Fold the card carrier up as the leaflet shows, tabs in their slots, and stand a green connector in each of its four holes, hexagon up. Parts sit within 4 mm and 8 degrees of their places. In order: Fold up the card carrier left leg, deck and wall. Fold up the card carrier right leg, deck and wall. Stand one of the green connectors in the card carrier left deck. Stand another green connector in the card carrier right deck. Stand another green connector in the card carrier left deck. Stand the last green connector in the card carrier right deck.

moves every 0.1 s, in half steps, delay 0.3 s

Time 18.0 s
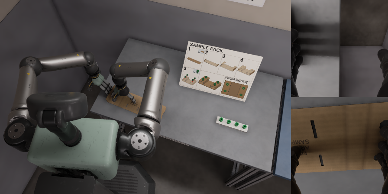C561 R451832429500600500409500541117t500432645i523567646m500568646r477568646e505719401 L412829447499600500409499541123t500572645i523431647m500430647r477431646e356724413

R508514493506500515500e544510491 L518496493
R510508490511500526500m500497501r500497501e575506481 L519498492
R513504490513500535500t500509502m500501500r500501500 L520504490
R513506490513500535500r500502500 L523508490
R512510491511502528500 L522510491
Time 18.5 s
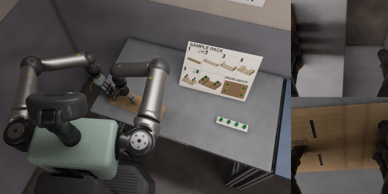C561 R451832429496600502409495541115t500432645i523566647m500564647r477564647e512718400 L414828446500600500409500541123t500572645i523430647m500430647r477430647e358723413

R506514492509502522500 L518514493
R502518494505500516500t500505502m500501500 L512516494r500494497
L509518494
Rt500503502 L509518494i500502501r500494497
L506514495i500504501
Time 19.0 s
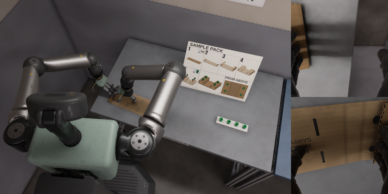C561 R453828428480597510411478540111t500436645i523565647m500565647r477566647e525718395 L418830445500600500409500541123t500572645i523427646m500430647r477431647e360725413

Rt500502501i500502499 Li500504501r500499500
Rt500501501
Rt500500501r500502500 Lr500501500
Rr500503499 Lm500498500r500501500
R498504496501500508500t500499500 L502506497r500501500
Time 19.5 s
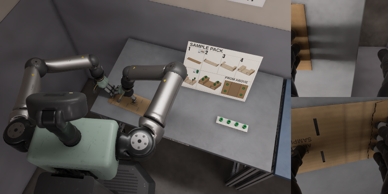C561 R453828428480597510411477540112t500436646i523566647m500566647r477564647e525718395 L419832444501600500409501541123t500572645i523429646m500431647r477427646e361727413

R497472498497500500500r500503499 L501508496
R498442499496500492500t500498500e485456503 L499508494m500498500r500500501
R508430496492498481500t500498499e466442509 L498506493502498504500r500501501
R529450485489498474500t500498499r500499500e460452510 Li500501501
R558478474487500470500r500499500
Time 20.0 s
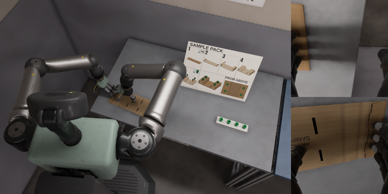C561 R453821428485599507410484540114t500434646i523566646m500566647r477567646e523713396 L419833444501600500409501541125t500572645i523429646m500429646r477428646e360727413

R582504462488500473500 Lm500501500r500502500
R592516459488500476500t500499500 Li500502501
R592526459493500482500e522504491 Lm500502501r500503501
R585532461496500492500e543510483 Li500502501
R566538470e549526482 Lm500502501
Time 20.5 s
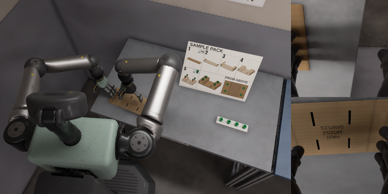C561 R470818421508600496409508540115t500433645i523566646m500566647r477566646e520706396 L419833444501600500408501540125t500572645i523429646m500429646r477430646e360727413

R536544482e532546491
R514546491e517556498 L499502494m500502500r500501500
R509544494e515556497 L496496495i500502500
R508530493e510538497 L491486498
R506520495e502524501 L485478503r500499500
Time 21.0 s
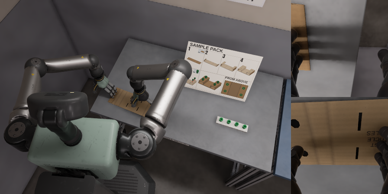C561 R484829414511599495409512540116t500432645i523566646m500566647r477566646e529714392 L419832444501600500408501540124t500572645i523430647m500430647r477431647e360727413

R504518495e488516509 L478480509i500501500m500499500
Ri500498501r500498501 L473490512
Rr500497502 L472498514i500499500
Rm500497501 L472508511
Rr500497502 L478516509
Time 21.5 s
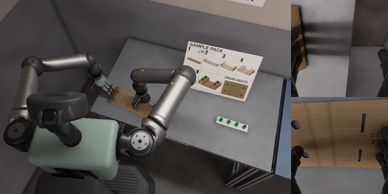C561 R485831414507600497409508540117t500432645i523567646m500568646r477568646e534718390 L414828446500600500408500540124t500572645i523432647m500430647r477430647e357723413

Ri500498501m500497501r500497502 L492524504i500499500
Ri500498501 L501522498
Ri500498501m500497501r500497501
hold
Rm500498501r500496501
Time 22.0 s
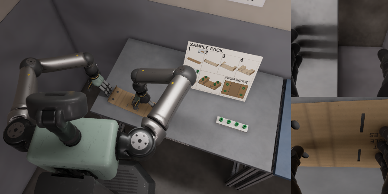C561 R485831414507600497409508540116t500432645i523566646m500566646r477567646e534718390 L410833447499600500408499540124t500572645i523430647m500430647r477430647e356726413

Ri500498501
hold
Ri500498501 L500500500
L499500502
Rm500498501
Rr500496502
hold
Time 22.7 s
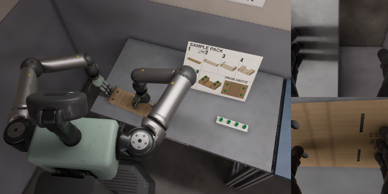C561 R485831414507600497409507540116t500432645i523566647m500566647r477566646e534718390 L411833447499600501408499540124t500572645i523430647m500430647r477430647e356726413

hold
L518502496498504499500
Ri500498500 L533502493498508499500
L530490490
Rr500496501 L519478492
L520472490m500497499
L525472487i500496498m500495498r500495498
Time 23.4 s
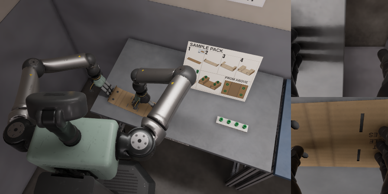C561 R485831414507600497409507540116t500432645i523566647m500566647r477566647e534718390 L414833447500600500410500543122t500572645i523432647m500432647r477432648e359726413

Rm500500501 L532476484i500495498r500494498
Ri500501500 L539478482i500494498m500493498
Rr500497501 L546484480i500492497m500492497r500491497e534492505
L546492480i500493497m500493497e538494504
Rr500497501 L544496478i500495498m500495498r500494498
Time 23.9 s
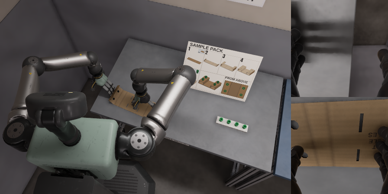C561 R485831414507600497409508540115t500432645i523565647m500565647r477565647e534718390 L419826444500600500410500543119t500572645i523434648m500435648r477435648e361723413

L540500480
Rm500499500 L533506483
L523508487i500498500r500496498
L494504501
L468498516i500501501
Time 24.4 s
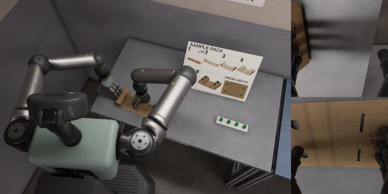C561 R485831414507600497409507540116t500432645i523566647m500566647r477566647e535718389 L430824439500600500410500543125t500572645i523428645m500429646r477429647e369723414

Rr500495501 L453508522i500502501m500500501r500499499
L451524521t500501500i500501501m500500501r500499500
L463536515t500504501i500498501m500498501r500498501
L481540508t500504500m500499500
L502532497i500499500r500500501
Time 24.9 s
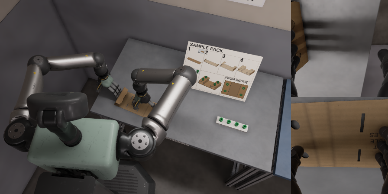C561 R485831414507600497409508540116t500432645i523566646m500566646r477567646e534718390 L424826442500600500410500543126t500572645i523428646m500427646r477427645e363724414

Ri500501500m500499501r500495502 L517516491m500501500
L523504490r500501501
L520500490
L512500491m500499500
L509500494
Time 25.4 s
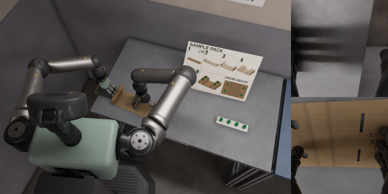C561 R485831414507600497409508540116t500432645i523566646m500566646r477567646e534718390 L423834443500600500410500543126t500576645i523426647m500426646r477426646e365728413

L509496494i500497499
Rr500495502 L513490493i500496499m500496499r500496498
L514484491m500495499r500495498e513486503
L518480489i500493498m500493498r500493497
L521480489i500492497m500492497r500492497
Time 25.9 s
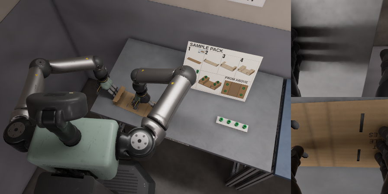C561 R485831414507600497409508540116t500432645i523566647m500566647r477566647e534718390 L424833442500600500410500543126t500576645i523430648m500430648r477430648e366728414

L524480488i500491496m500490496r500490496
Rm500501500r500496501 L524484488i500490495m500489495
L527488488i500489495m500488494r500488495
Rm500502500 L527494488r500488495
Rm500503500r500498501 L524498488i500490496m500489495r500489495
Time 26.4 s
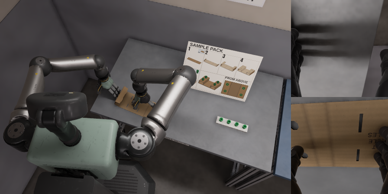C561 R485831414507600498409508540114t500432645i523566647m500564647r477565647e535718389 L427828440499600500410499543126t500576645i523430648m500430649r477430648e367724414

Rr500498501 L516502492
Rm500503500r500498501 Li500496498m500495498
Rm500503500r500498501 Li500499499m500497499
Li500500501m500499499r500498499
L502500497i500502501m500501500r500499500
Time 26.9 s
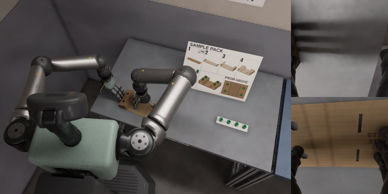C561 R485831414507600498409508540115t500432645i523566647m500565647r477565647e535718389 L431827439500600500410500543126t500576645i523421644m500421644r477421644e370725414

Rm500503500 L508500493i500505502r500500501
Rm500504499 L512500491500498500500i500505502m500502502r500501501
L513502490m500501501
Rr500498501 L514504491m500501501r500499500
Lr500499499
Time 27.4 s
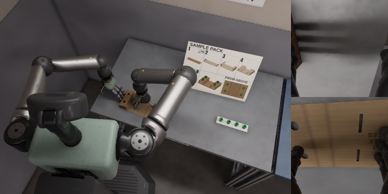C561 R485831414507600497409508540115t500432645i523566647m500565647r477565647e535718389 L432827438500600500409500542126t500576644i523424646m500423645r477424646e370725414

hold
Rr500498500 Lm500500499
R500516497m500504499 Lm500499500r500498499
Ri500499500 Lm500499500
Lm500499500
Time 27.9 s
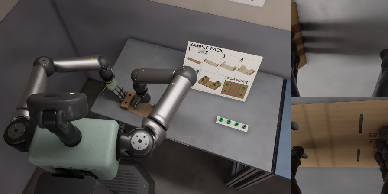C561 R485831414507600498409508540115t500432645i523566647m500566647r477566647e535718389 L434828437501600500409501542126t500576645i523426647m500426647r477426647e371725414

L502502497m500500499
Rm500505500 L508502493m500500499
L510504493
Rr500499502 L496500499m500499500
L480496507t500498500i500500499m500502500r500500499
L479494504498500496500t500494500i500504499m500505500r500504499
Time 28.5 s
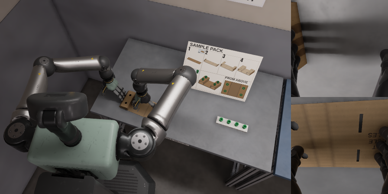C561 R485831414507600497409508540115t500432645i523566646m500565646r477566646e535718389 L435828437501600500409501542126t500576645i523427647m500427646r477427647e372725414

Rr500498501 L488496499494500491500t500493500i500506500m500507500r500506500
Rm500504499 L496496495494500488500r500504500
L498496496494500488500t500495500i500505500m500505500r500505500
L499494494494500488500t500493500i500507500m500507500r500507500
L499494494494500488500t500491500i500509499r500509499
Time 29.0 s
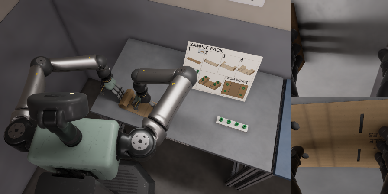C561 R485831414507600498409508540116t500432645i523566646m500566647r477566647e535718389 L432827437506600497409507542118t500569645i523433647m500433647r477433647e365725414

L499496494494500488500t500491500i500510500m500507500r500510500
L499496494495500486500t500492500i500510500m500508500r500511500
L499496494494500485500t500493500i500511500m500510500r500511500
Rr500498500 L500496493493500487500t500493500i500511500m500511500r500511500
Rm500505498 L503496492494500488500t500493500i500511500m500512500r500511500
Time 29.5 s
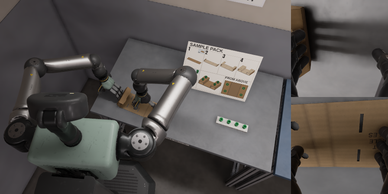C561 R485831414507600498409508540116t500432645i523566646m500566647r477566647e535718389 L432826435516598492411518541101t500560645i523444647m500442647r477444647e357727413

L503496492494500488500t500492500i500510500m500512500r500505500
L503496492494500488500t500492500i500511500m500512500r500505500
L504494491495500486500t500491500i500510500m500512500r500506500
Ri500501500m500499500r500499501 L504496491495500486500t500491500i500511500m500512500r500509500
Rm500496501 L507496490493500487500t500490500i500505500m500511500r500511500
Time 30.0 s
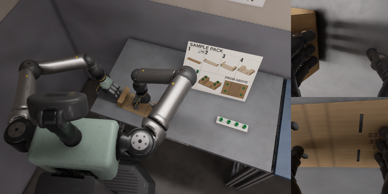C561 R485831414507600497409508540119t500432645i523565646m500569646r477565646e535718389 L434824433529595486414532540072t500550645i523461647m500460647r477458647e351730411

L507496490493500487500t500490500i500506500m500511500r500512500
L507496490494500488500t500489500i500506500m500505500r500511500
Ri500502501r500500502 L508496489494500488500t500489500m500505500r500505500
L510496490494500488500t500488500i500505500m500502500r500505500e488506493
L517504488495500486500t500496499i500503499m500504499r500503499e494514495
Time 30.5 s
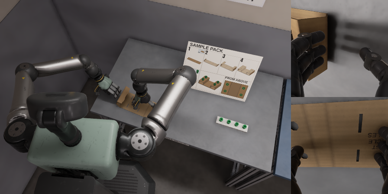C561 R485831414507600497409508540117t500432645i523565646m500567646r477565646e534718390 L436823431539590482418543538047t500539645i523470647m500474647r477471647e346733410

L524514488494500488500t500489497i500508498m500506498r500508498e504524495
L527518488494500488500t500497500i500501500m500501500r500501500e508524499
L527516488494500491500t500495499i500501500m500501500r500501500
Ri500502499 L523512487t500490498i500503500m500503500r500503500
L521506489t500500501i500498501m500498501r500498501
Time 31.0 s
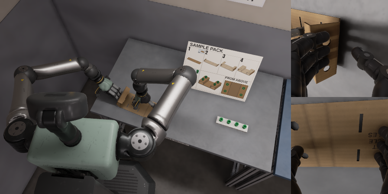C561 R485831414507600497409508540117t500432645i523566647m500567646r477566647e535718389 L441824428549584477424554535029t500526644i523479646m500480646r477479646e345737409

Rr500501500 L518502489504500505500i500498500r500497501
L520500490506500509500m500496501r500495501
Ri500499500 L519496492506500512500m500496500r500495501
Rr500501500 L516496492506500512500t500501500r500498500
L512498494506500509500r500501500
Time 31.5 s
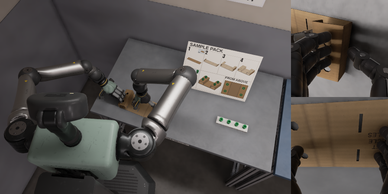C561 R485831414507600498409508540117t500432645i523567647m500567646r477565647e535718389 L447826425550584477424555535026t500523645i523478647m500479647r477478646e349738410

Rr500501500 L508500496502500507500
Lm500500501
Ri500498501 Lm500501500
hold
Rm500499501
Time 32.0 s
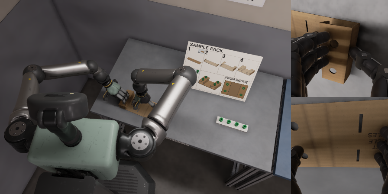C561 R485831414507600498409508540116t500432645i523567646m500566646r477565646e534718389 L450826423542588480420547537032t500525645i523477646m500476647r477477647e355736411

Ri500497501r500502501 L500500500502500501500
R501516496494500491500 L497500500504500508500t500499499
L497500500506500515500
R502516497 L497500500506500512500
hold
Rr500502500
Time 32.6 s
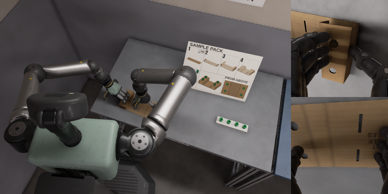C561 R485831414507600498409508540116t500432645i523567647m500566647r477565647e535718389 L450826424537591482417541538030t500524645i523477646m500476646r477477647e357735412

Ri500497501r500502500
hold
Ri500496501r500503500
L501502498
L500504497
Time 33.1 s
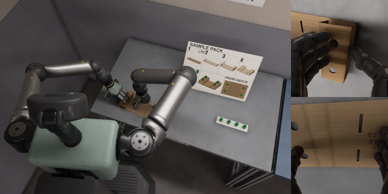C561 R485831414507600498409507540116t500432645i523567647m500567647r477566647e535718389 L449826424536592484417539539030t500524644i523477646m500476646r477477647e358734412

Rm500498501 L498502499
Rm500498500r500503499 Lt500501500
Lr500501499
hold
L500500500500500503500
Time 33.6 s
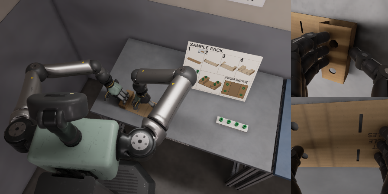C561 R485831414507600498409507540116t500432645i523566647m500567647r477565647e535718389 L450826423536592484417539539030t500524644i523477646m500476646r477477647e358734412

Ri500496501r500504500 L497502500502500507500r500501500
Rm500498501 L497502500504500508500m500501500
L500500500506500509500
L500500500504500511500
L501502498504500511500
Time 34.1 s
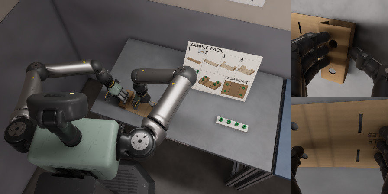C561 R485831414507600498409508540116t500432645i523566646m500566646r477566646e535719389 L449826423532593485415536539031t500525644i523477646m500476646r477477646e360734412

Ri500495501 L501506498504500508500
Rm500497501 L500506500502500507500r500501501
hold
L497508500
Rr500504499 L497508500r500500501
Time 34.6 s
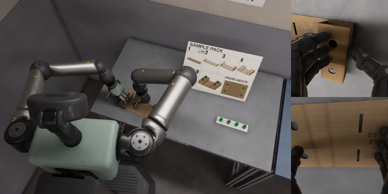C561 R485831414507600498409508540116t500432645i523566646m500566646r477566647e535719389 L450826423525596488413527541031t500525644i523477646m500477646r477477646e365732413

hold
Rr500505499
R498510499 L497504500m500502501
R494498501 L497500500
R494482501 L497492500t500503501i500497501m500498501r500496501
R496462499i500498501r500499500 L494484501m500497500
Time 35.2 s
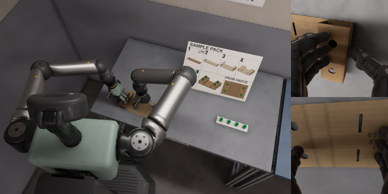C561 R485831414508600498409508540116t500432645i523565646m500566647r477566647e534719390 L450826423525596489413527541031t500525644i523477646m500476647r477477647e365732413

R498450496500500500500t500497500i500506500m500504500r500500501e506464495 L494474498t500504500i500496500m500496499
R500456493504502511500t500496500i500508500m500506500 L494468498t500506500i500494500m500494499r500494499
R502464494507504518500t500497500i500506499m500505499 L497470498502500504500t500502500i500498500m500498499r500499499
R502468497510502520500t500495500i500506499m500505499r500503500 L501482498506500512500t500504500i500496500m500496500r500496499
R503476500508502516500t500496500i500505500m500505500r500504500 L504492498508500516500t500502500i500498500m500498500r500498500
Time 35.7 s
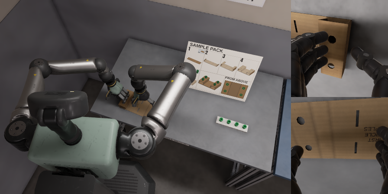C561 R485822414507600497409507541120t500430645i523567647m500568647r477570647e536713388 L448822424524596488413527540038t500529645i523473647m500473647r477473647e364729413

R500488500i500504500m500504500 L501496498508500516500t500505500i500495500m500495500r500495500
L498494499509500517500t500503500i500498500m500497500r500498500
Rt500499500 L497492498508500519500t500505500i500495500m500495500r500495500e554472501
L498494496506500515500t500508500i500493500m500493500r500493500e546472502
Lt500510500i500490500m500490500r500490500
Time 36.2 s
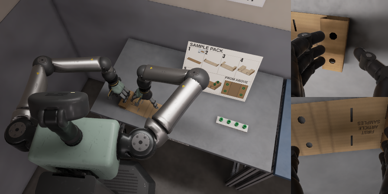C561 R485818414496600502409495542126t500425645i523574647m500574647r477574647e545711381 L449819424511599495410512542047t500533645i523468647m500468647r477468647e373724414

Lt500509500i500491500r500491500
hold
Lm500497500
Lr500499500
hold
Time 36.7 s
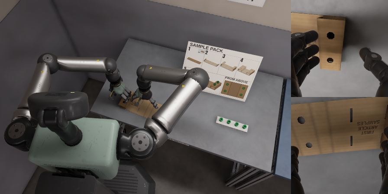C561 R485818414496600502409495542126t500424645i523574647m500574647r477574647e545711381 L449818424504600498409505542067t500543645i523458647m500458647r477458647e378720414

R497500498 L498498496
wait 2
R497498498
R497498498
B500500499
B500500490
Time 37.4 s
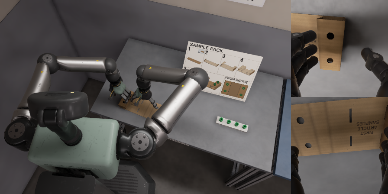C561 R485818414496600502409495542126t500424645i523574647m500574647r477574647e545712381 L449818424505600498409505542069t500544645i523457647m500457647r477457647e378720414

B500500473
B500500455
B501499444
B501499440
B500500442
B500500452
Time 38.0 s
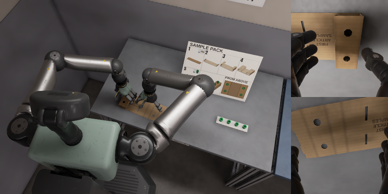C561 R497818407496600502415496553126t500424645i523574647m500574647r477574647e553712367 L463818421504600497415505553069t500544645i523457647m500457647r477457647e392720419

B500500468
B500500486
hold
hold
L498498499
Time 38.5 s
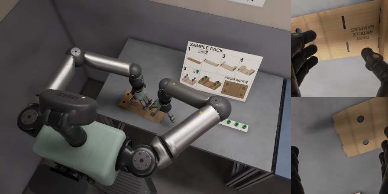C561 R512818395496600503424495565126t500424645i523574647m500574647r477574647e561712347 L480818414504600497424505565069t500544645i523457647m500457647r477457647e409720423

hold
hold
hold
hold
R532512491500488497500 L500526500502488501500t500502500i500499500m500498500r500498500
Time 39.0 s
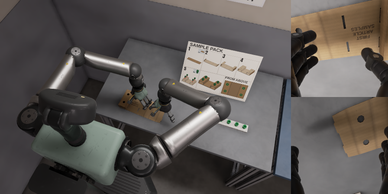C561 R512818395496600503424495565126t500424645i523574647m500574647r477574647e561712348 L480818414504600497424505565069t500544645i523457647m500457647r477457647e409720423

R568526484498476496500 L503554500502476504500
R586534480498472496500 L504562498504472505500t500505500i500495500m500495500r500495500
R583534480498474496500 L504552498505476504500t500502500i500498500m500499500r500499500
R566534483498478496500 L501540498503482502500t500504500i500496500m500496500r500496500
R545534487500482497500e512526481 L500526497502488501500t500502500i500499500m500499500r500499500
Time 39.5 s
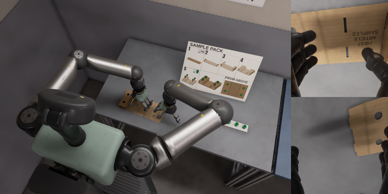C561 R527824392498600501414498551126t500424645i523574647m500574647r477574647e565713342 L481829414501600499414502551075t500547645i523455647m500454647r477454647e413726422

R523530493500490497500e507526490 L497520500501490498500t500505500i500495500m500495500r500495500
R510526497 L497522500502492501500i500495500m500495500r500495500
R502524501 L496522502500494503500t500504500i500493500m500494500r500494500
R500518503500500500500 Lm500495500r500495500
R500512500 Lt500503500i500493500m500495500r500495500
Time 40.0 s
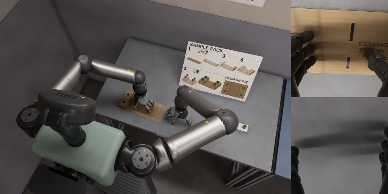C561 R536832389500600500409500542126t500424645i523574647m500574647r477574647e568719337 L482833414501600500410501543080t500550645i523453646m500452646r477452646e415731420

R500506500 Lm500495500
Rt500501500 Lt500504500i500493500m500494500
Li500492500r500495500
R499504502 Lt500505500
R492502507t500502501 Lt500505501r500495501
